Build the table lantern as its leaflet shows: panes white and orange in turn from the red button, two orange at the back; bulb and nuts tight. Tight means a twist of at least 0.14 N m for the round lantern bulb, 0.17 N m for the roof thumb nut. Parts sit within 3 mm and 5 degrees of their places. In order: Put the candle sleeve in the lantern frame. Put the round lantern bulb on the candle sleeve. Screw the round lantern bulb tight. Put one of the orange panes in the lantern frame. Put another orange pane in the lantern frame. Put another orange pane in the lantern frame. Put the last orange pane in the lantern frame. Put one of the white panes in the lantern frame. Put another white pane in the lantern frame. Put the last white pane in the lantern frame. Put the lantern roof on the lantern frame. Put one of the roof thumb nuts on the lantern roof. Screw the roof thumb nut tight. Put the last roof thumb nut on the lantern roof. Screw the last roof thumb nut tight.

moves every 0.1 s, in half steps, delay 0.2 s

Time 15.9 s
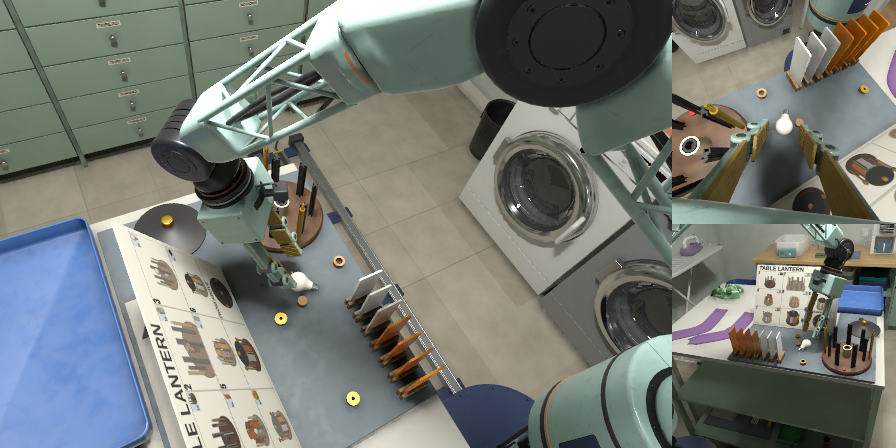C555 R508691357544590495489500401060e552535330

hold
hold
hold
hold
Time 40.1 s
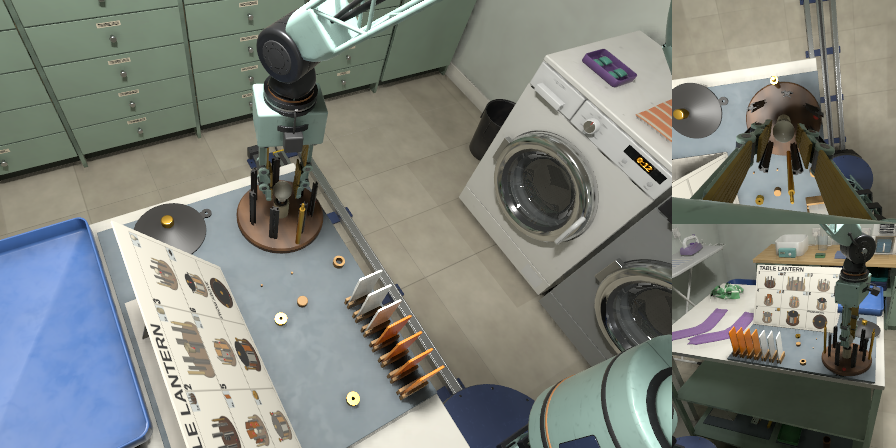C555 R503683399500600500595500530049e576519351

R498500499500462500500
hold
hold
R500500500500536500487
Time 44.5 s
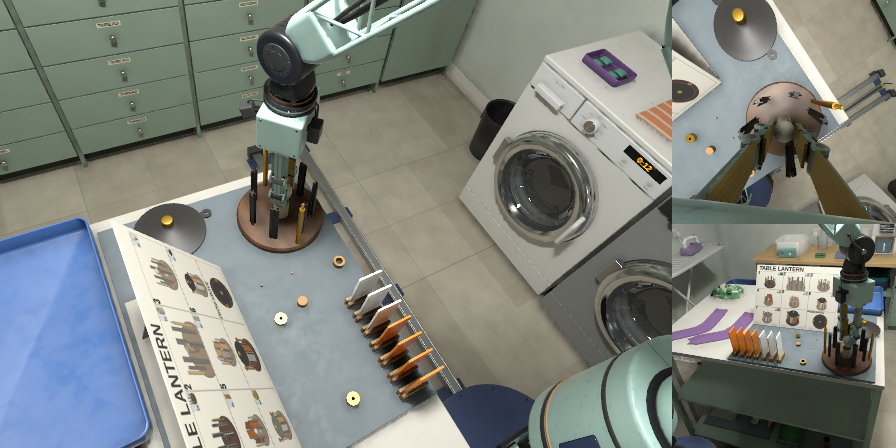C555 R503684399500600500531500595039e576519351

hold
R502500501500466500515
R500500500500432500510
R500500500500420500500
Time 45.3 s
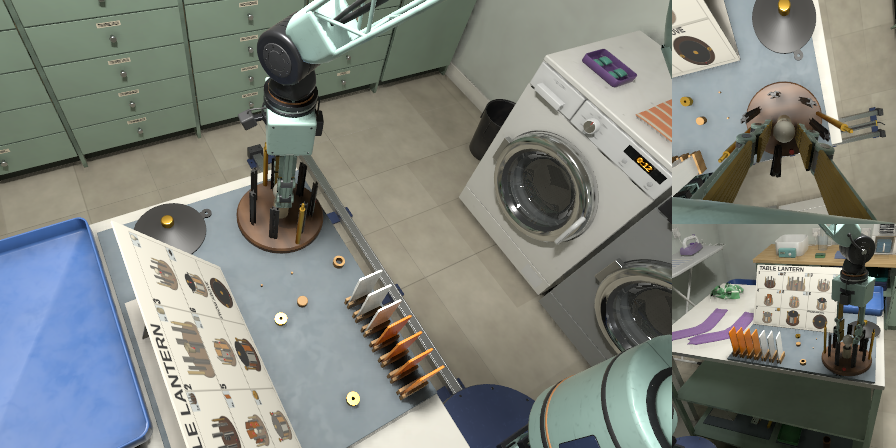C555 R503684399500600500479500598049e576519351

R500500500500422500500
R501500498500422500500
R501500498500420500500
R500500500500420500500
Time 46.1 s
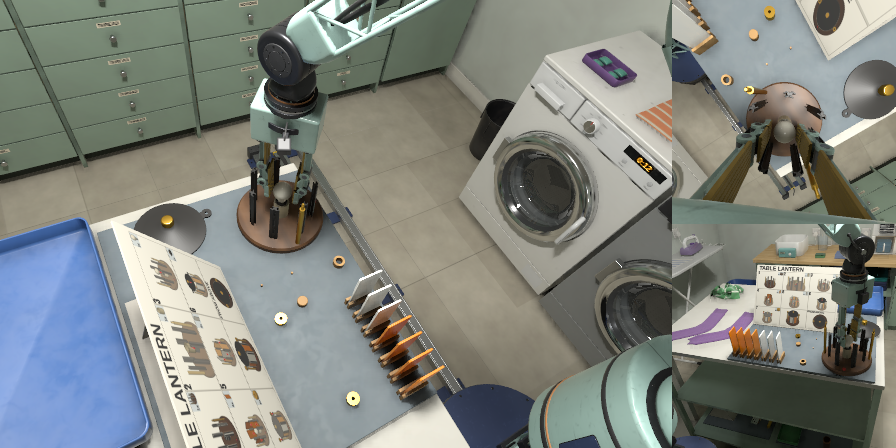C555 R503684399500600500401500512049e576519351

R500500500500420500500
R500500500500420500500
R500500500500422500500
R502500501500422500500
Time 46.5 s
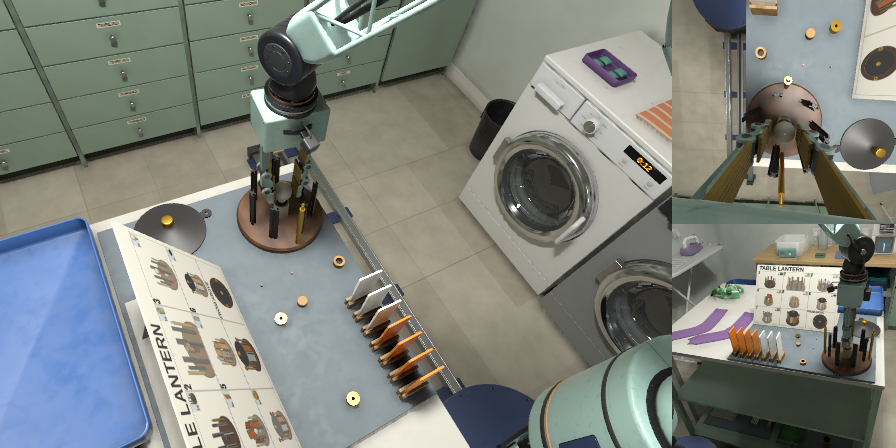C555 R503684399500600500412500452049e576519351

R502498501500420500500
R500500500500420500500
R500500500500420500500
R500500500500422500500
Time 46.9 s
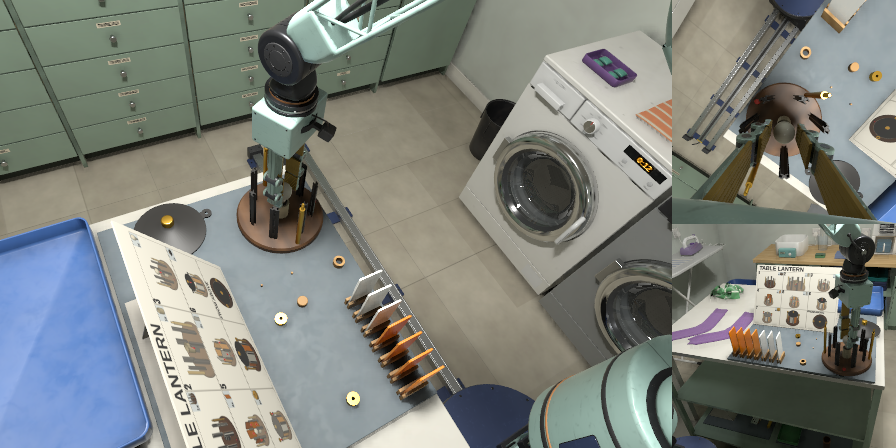C555 R504684399500600500457499410049e576519351

R500500500500422500500
R500500500500420500500
R499500502500420500500
R499500502500422500500
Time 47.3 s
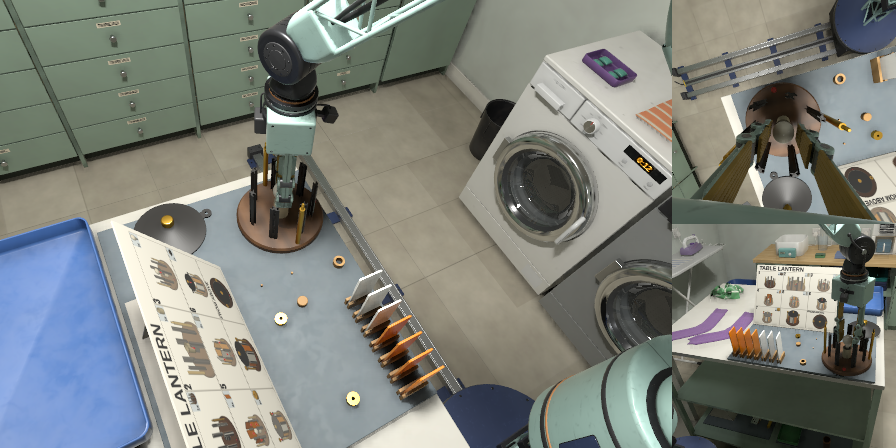C555 R503684399500600499517499401049e576519351

R500502500500422500500
R500500500502420501500
R500500500502420501500
R500500500500420500500
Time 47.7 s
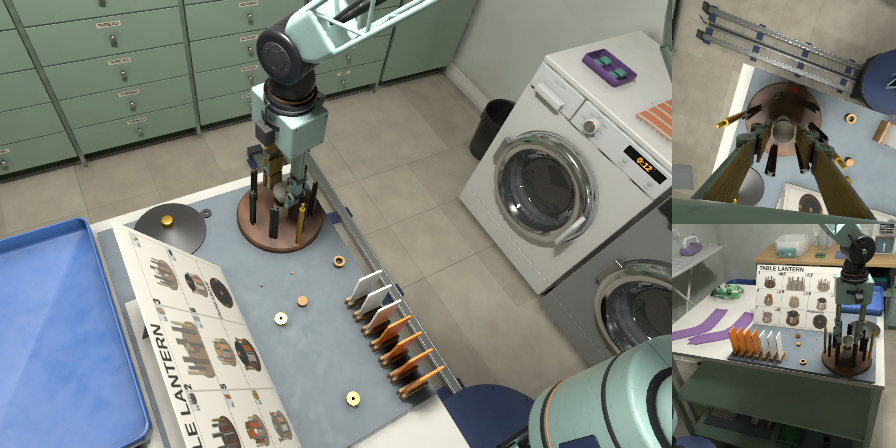C555 R503684400500600499571499429049e576519352

R500500500500420500500
R500500500500422500500
R500498500500422500500
R500500500500420500500
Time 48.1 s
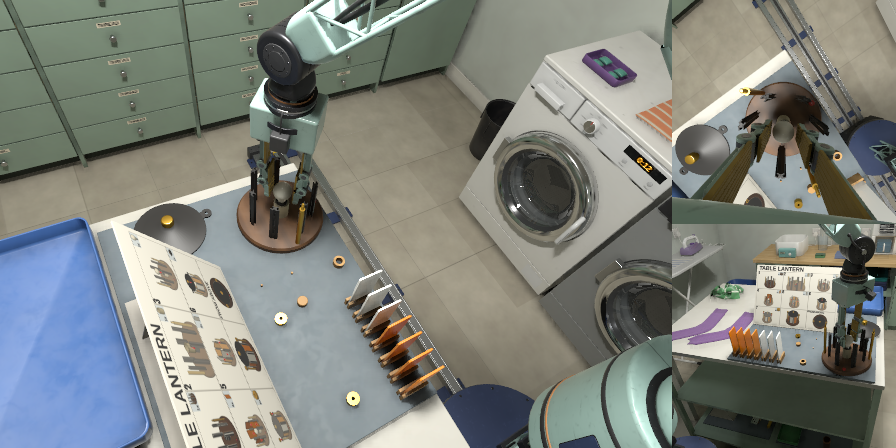C555 R503684399500600500599500484049e576519351

R500500500500420500500
R500500500500422500500
R500502500500432500500
R501500498500462500500
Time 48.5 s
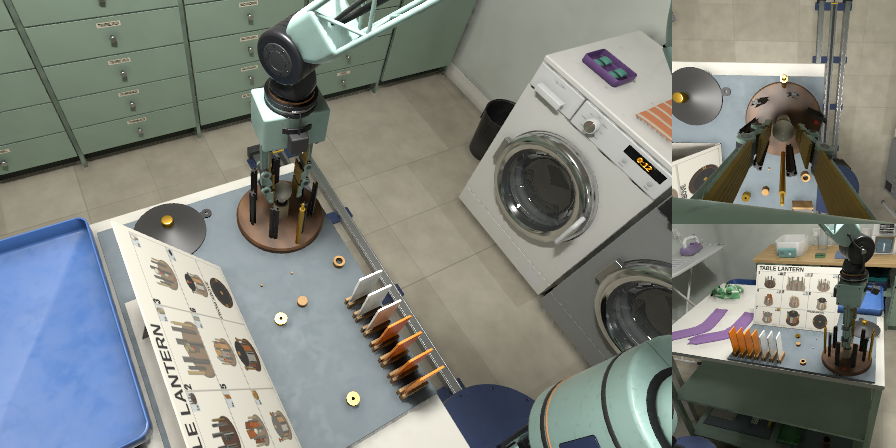C555 R503684399500600500590500544049e576519351

hold
R500500500500500500500
hold
R500500500500510500487
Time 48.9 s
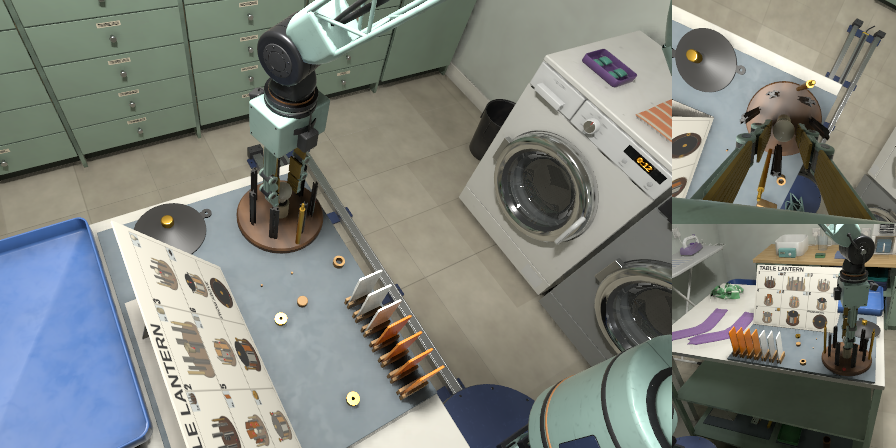C555 R503684399500600500571500571049e576519351

R500500500500542500500
R500500500500570500500
R500500500500580500500
R502500501500580500500
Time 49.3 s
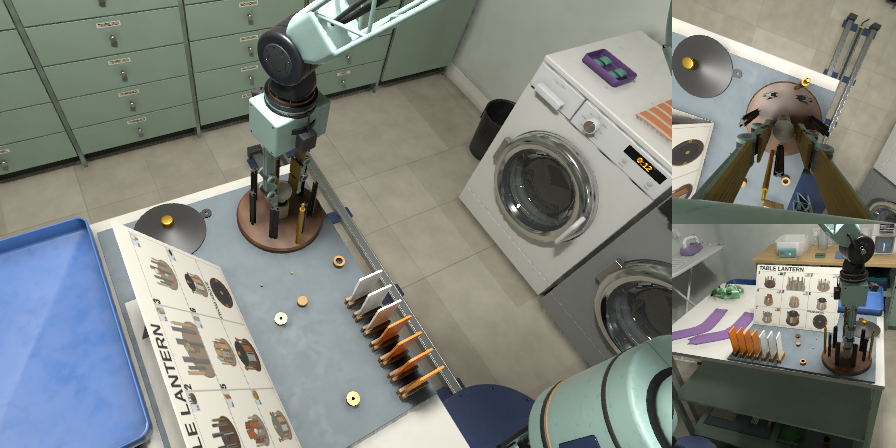C555 R503684399500600500580500560044e576519351

R502500501500580500500
R502500501500580500496
R502500501500580500500
R502500501500580500500
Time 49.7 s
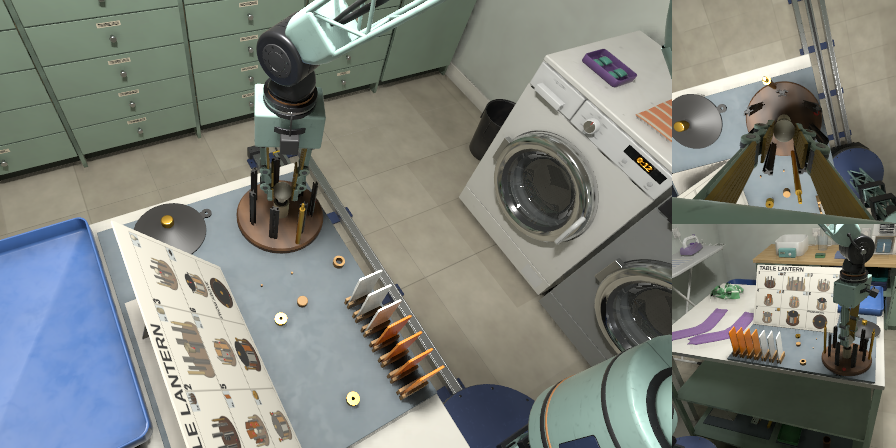C555 R503684399500600500600500503039e576519351

R503502503500580500500
R503502503500580500500
R503502503500578500500
R504502501500578500500
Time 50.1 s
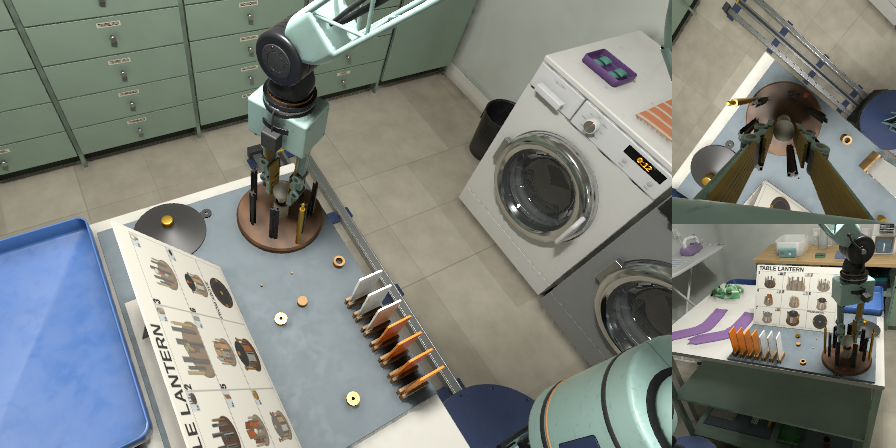C555 R503684399500600500583500444039e576519351

R504502501500580500500
R504502501500580500500
R504502501500580500500
R506502499498580499500
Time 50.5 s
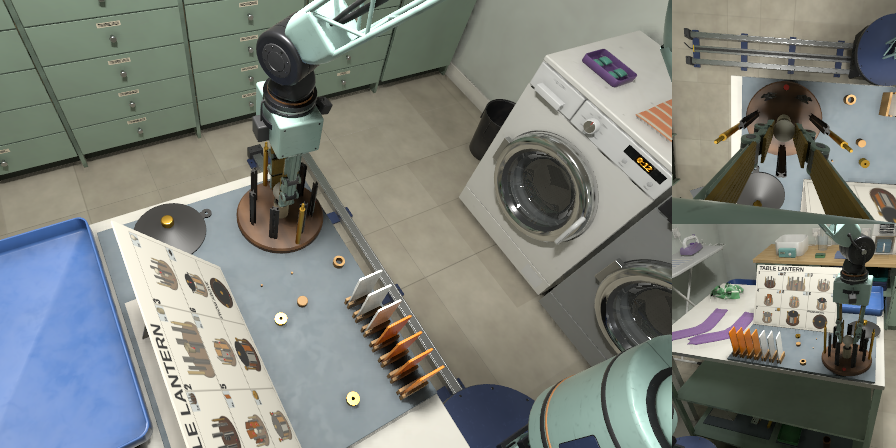C555 R503684399500600500535500406039e576519351

R506502499498580499500
R506502499500580497500
R506502499498580499500
R506500499498580499500
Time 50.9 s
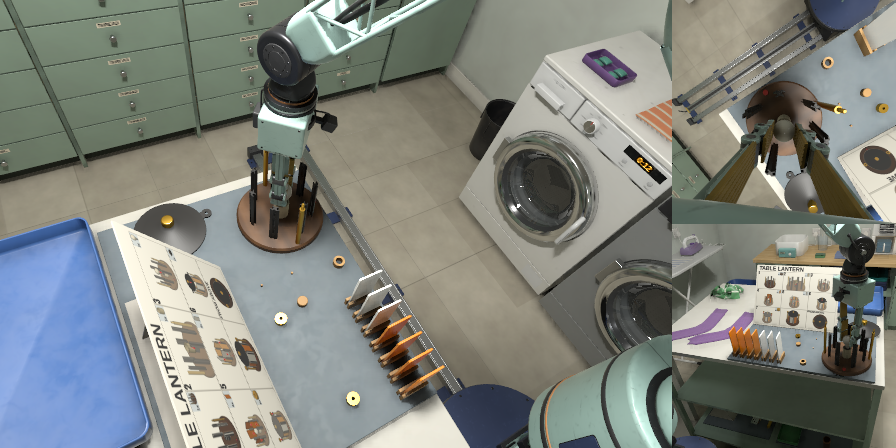C555 R503684400499600500474500403039e576519351

R504500498500578500500
R504500498498578499500
R504500498498580499500
R504500498498580499500
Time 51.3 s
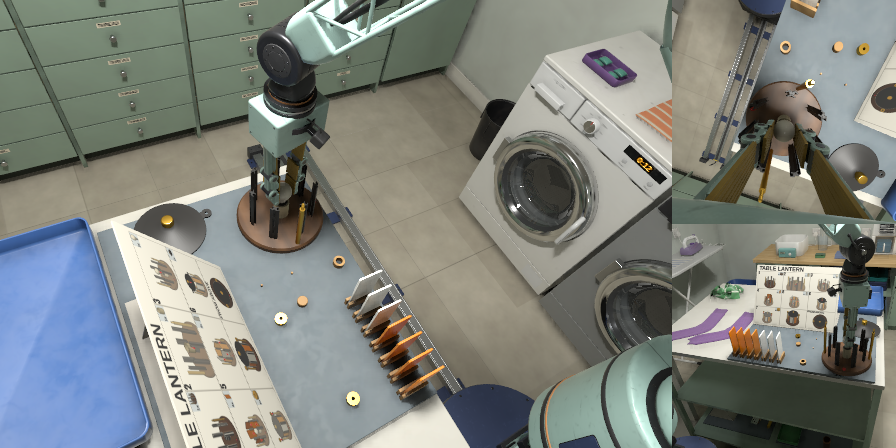C555 R503684400499600500423500436038e576519351

R503500497500580500500
R503500497500580500500
R503500497500580500500
R503500497498580499500
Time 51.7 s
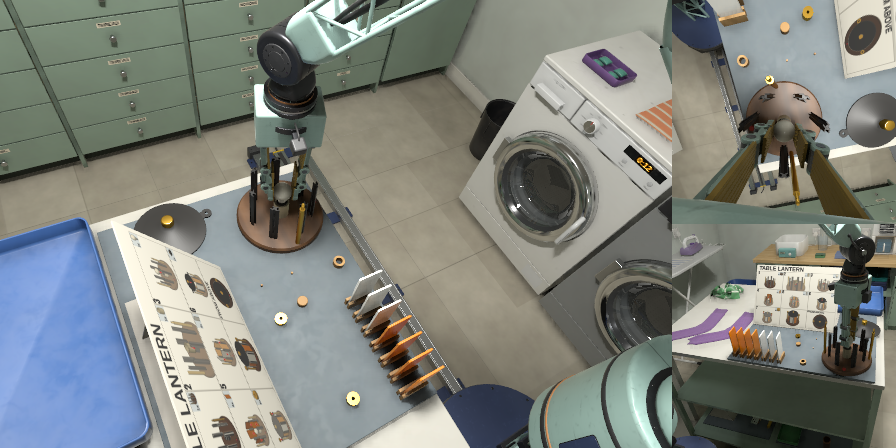C555 R503684400500600500400500493038e576519351

R503500497498580499500
R503500497499580502500
R500500497500578500500
R500500497498578499500
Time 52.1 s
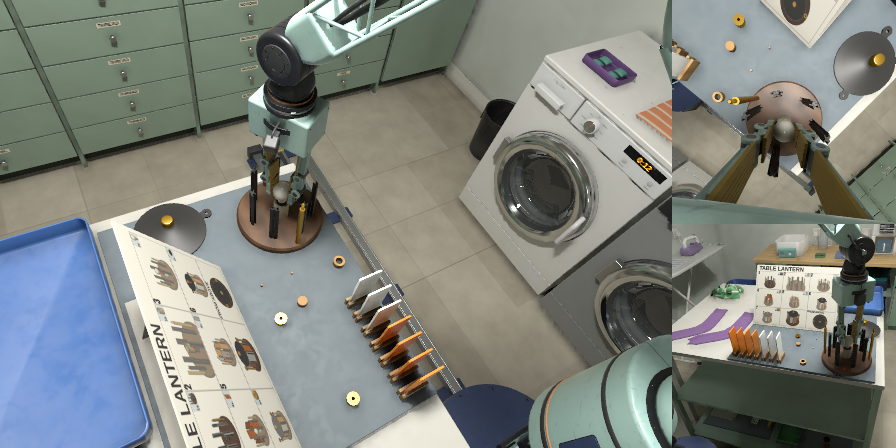C555 R503684400500600501415500553038e576519351

R500500497500580500500
R500500497499580502500
R500500497499580502500
R500500497500580500500
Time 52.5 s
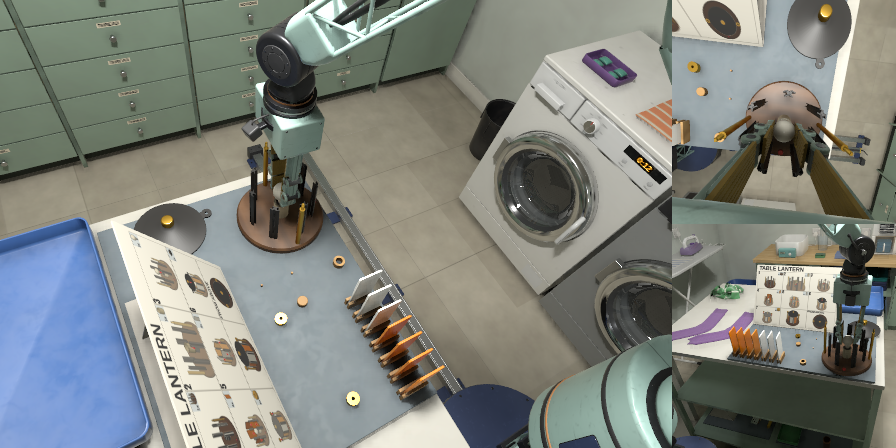C555 R503684399500600501461499592038e575519351

R498500499500580500500
R498500499500564500500
R498500499499530502500
hold
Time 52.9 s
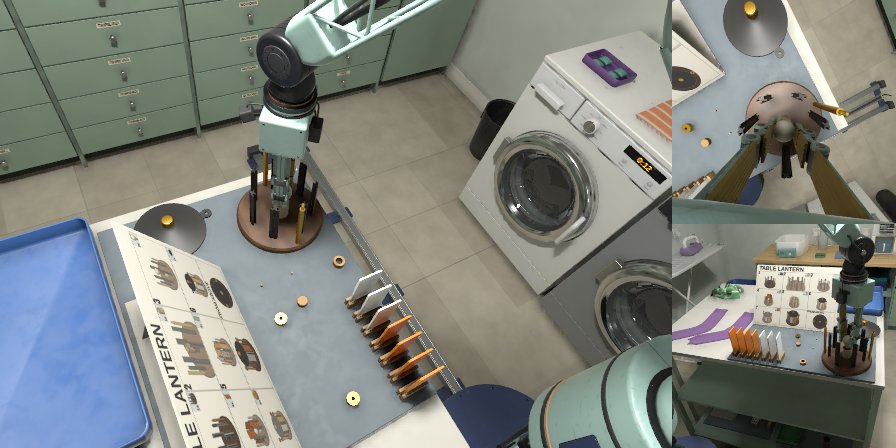C555 R503684399500600501522499598038e575519351

R500500500500500500500
hold
hold
R498500499500466500514
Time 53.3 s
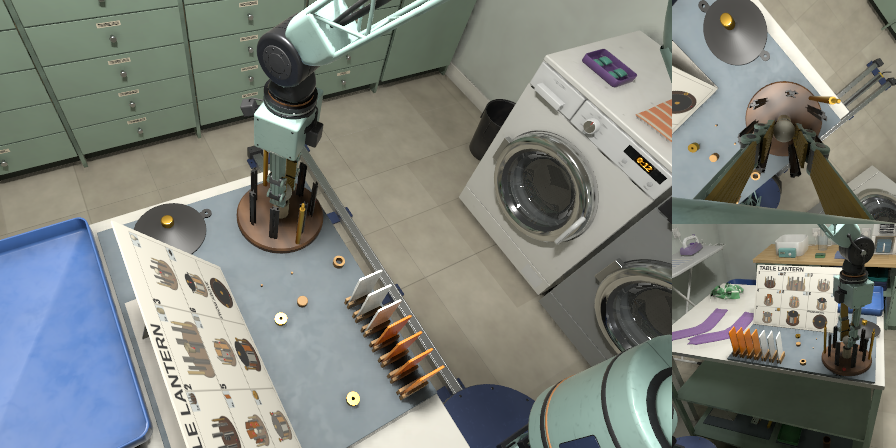C555 R503684399500600501535499594038e575519351

R498500499500430500510
R498502499500420500500
R498502499500418500500
R500502500500418500500
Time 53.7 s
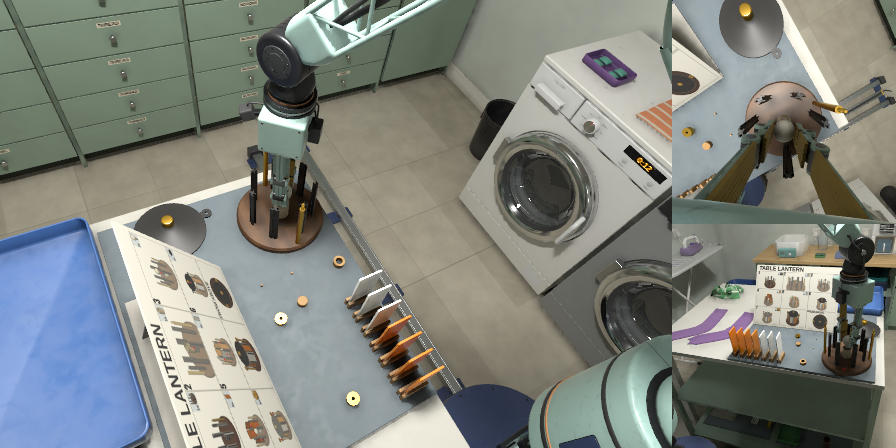C555 R503684399500600501511499599038e575519351

R502500501500420500500
R502500501498422499500
R500498500498422499500
R500500500500422500500
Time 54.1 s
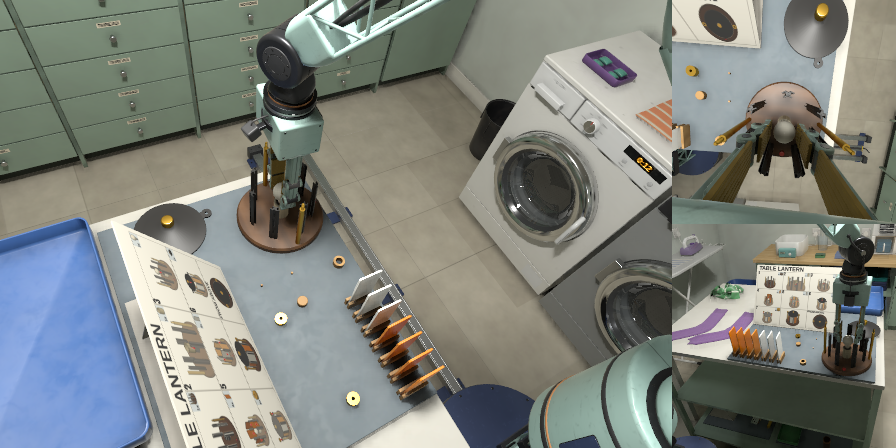C555 R503685399500600501450499587049e575519351

R500500500500420500500
R500500500500420500500
R500500500500422500500
R500500500500422500500
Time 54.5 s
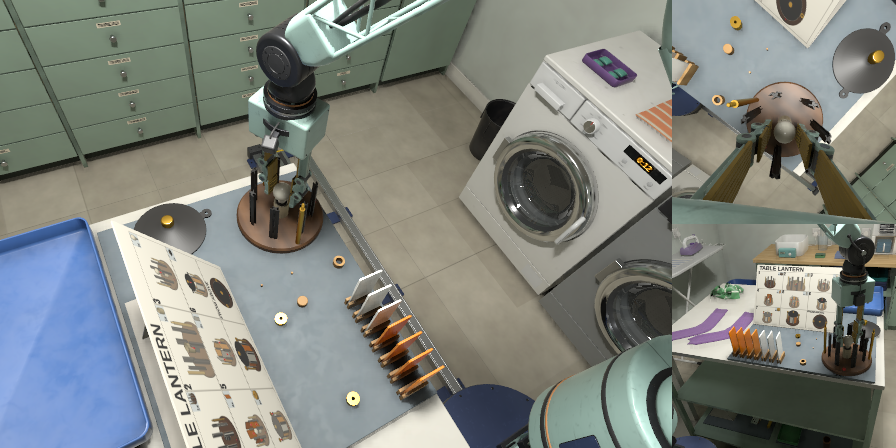C555 R503685399500600500409500542049e575520351

R500502500500422500500
R500502500500420500500
R500500500500420500500
R500500500500422500500
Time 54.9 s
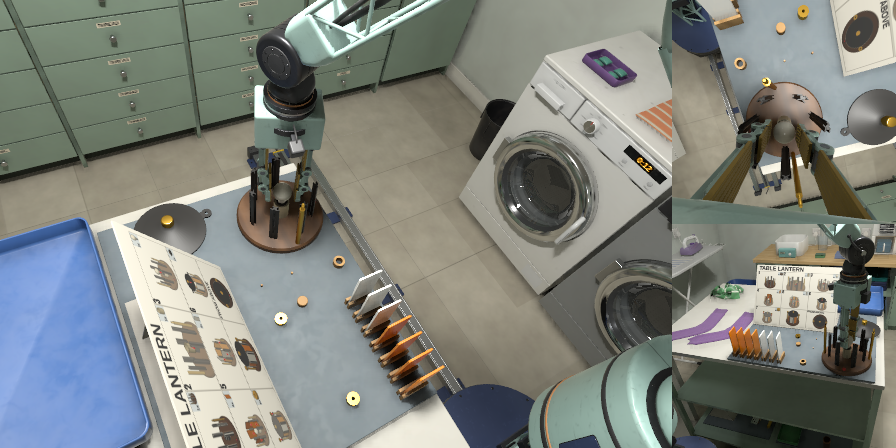C555 R503685399500600500402500482049e575520351

R500498500500422500500
R500498500500422500500
R500498500500420500500
R500500500500420500500
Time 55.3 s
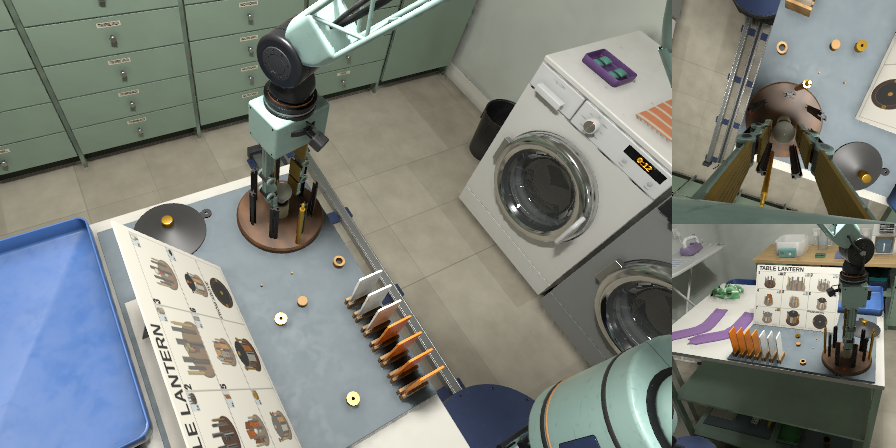C555 R503685399500600500430500428049e575520351

R502500501500436500500
R502500501500470500500
R500500500500494500500
hold
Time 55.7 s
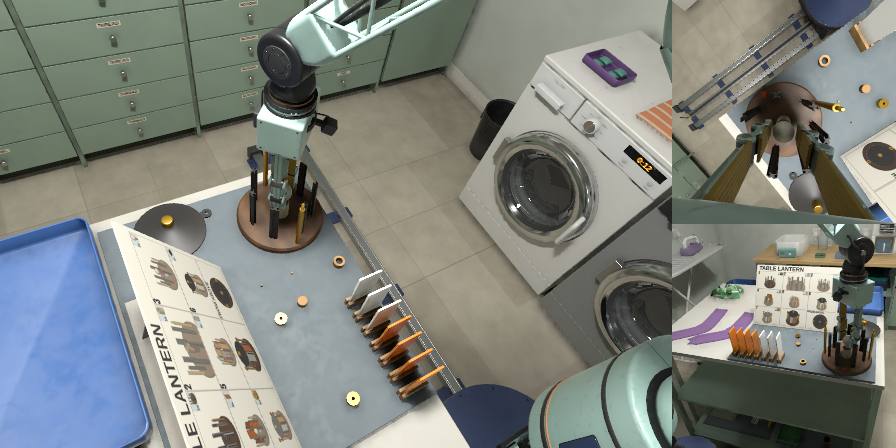C555 R503685399500600500480500402049e576519351

hold
R500500500500536500487
R500500500500570500500
R500502500500580500500
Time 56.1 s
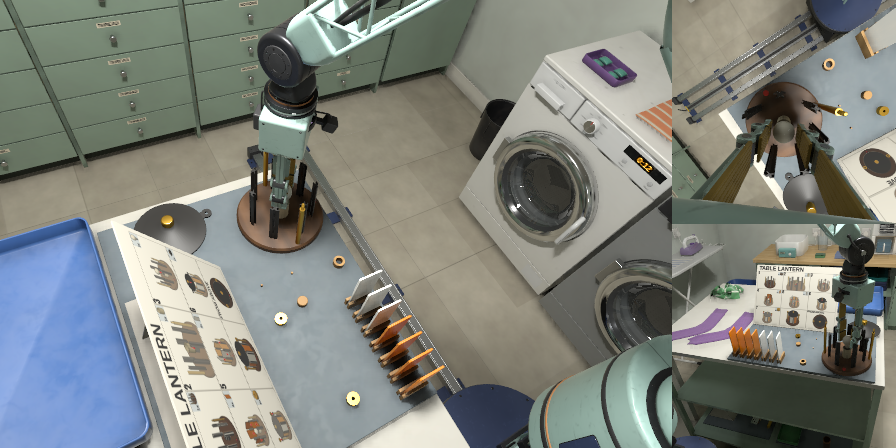C555 R503684399500600500480500402049e576519351

R500502500500580500500
R500500500500580500500
R500500500500580500500
R500500500500574500500
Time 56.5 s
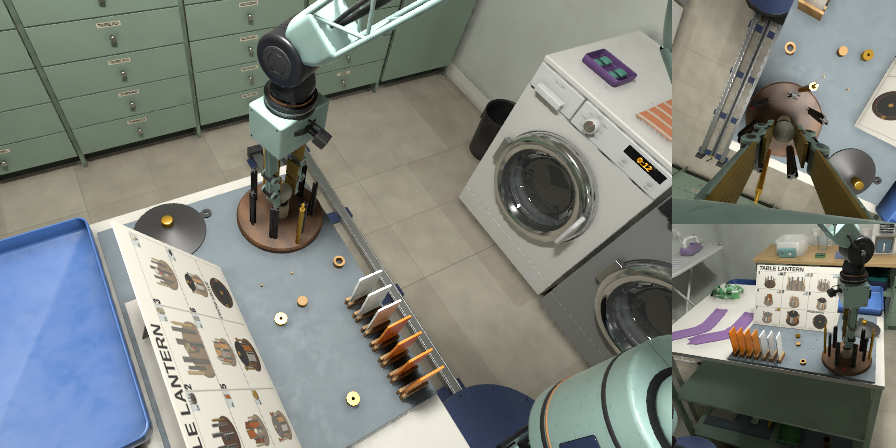C555 R503685399500600500427500432039e575519351

R502500501500562500500
R502500501500552500500
R500500500500548500500
R500500500500548500500
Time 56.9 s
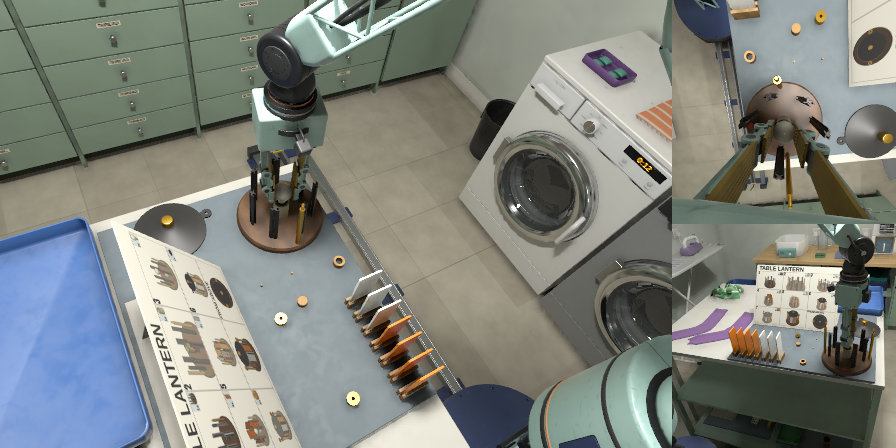C555 R503685399500600500402500478039e575519351

R502500501500550500500
R502500501500550500500
R503500500500548500500
R503500500500548500500
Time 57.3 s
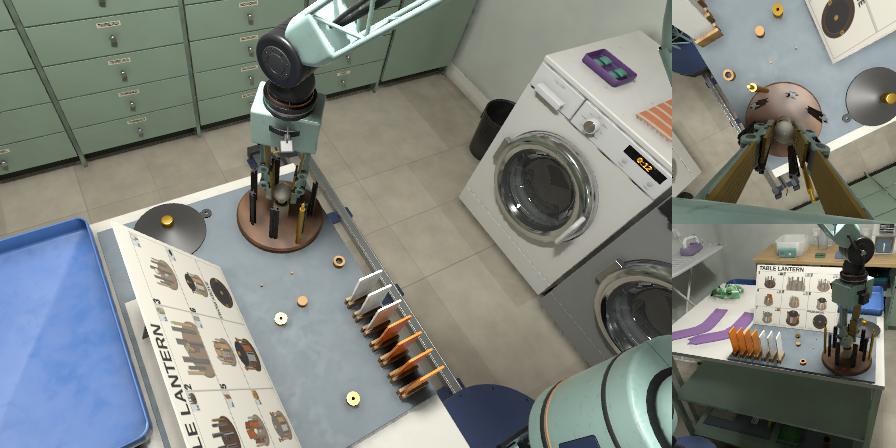C555 R503685399500600500401500517039e575520351

R501500498500550500500
R501500498500550500500
R503500500500548500500
R503498500499548502500
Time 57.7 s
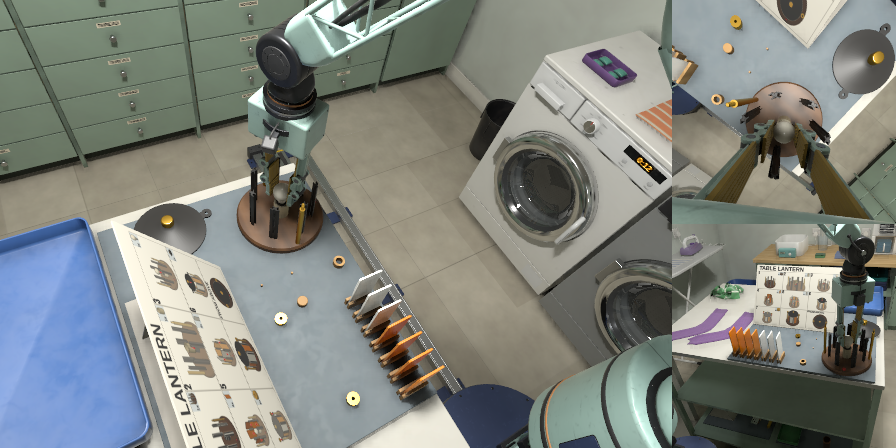C555 R503685399500600501415500553039e575520351

R503498500500550500500
R503498500500550500500
R502498501500548500500
R502498501500542500500
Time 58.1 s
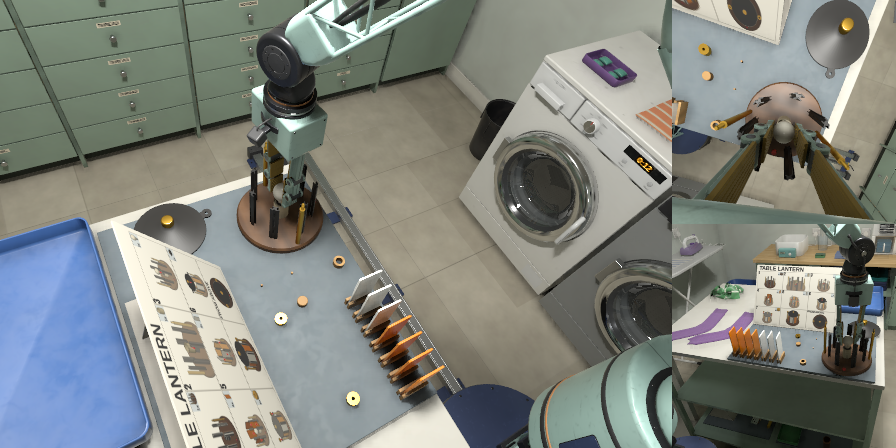C555 R503685399500600500441500580039e575520351

R502498501500530500500
R502498501500522500500
R500500500500496500500
hold
